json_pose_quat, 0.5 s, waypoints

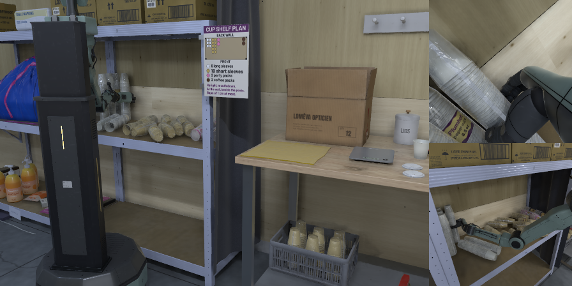R 956 95 1003, 90 36 -27, 37 -93 0, 61, tips 20 16 149, 27 96 150, 5 97 150, -16 94 145. Base. Camera -1814 -900 1326, 97 11 -23, 11 -99 -1
{"arm": {"position": [0.956, 0.095, 1.003], "rotation": [0.113, -0.781, -0.151, -0.595], "gripper": 0.061, "thumb": [0.020, 0.016, 0.149], "index": [0.027, 0.096, 0.150], "middle": [0.005, 0.097, 0.150], "ring": [-0.016, 0.094, 0.145]}, "base": [0.000, 0.000, 0.000]}

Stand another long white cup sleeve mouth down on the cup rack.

{"arm": {"rotation": [0.116, -0.781, -0.148, -0.595], "gripper": 0.091, "thumb": [0.014, -0.002, 0.148], "index": [0.027, 0.114, 0.149], "middle": [0.005, 0.111, 0.150], "ring": [-0.015, 0.110, 0.145]}}
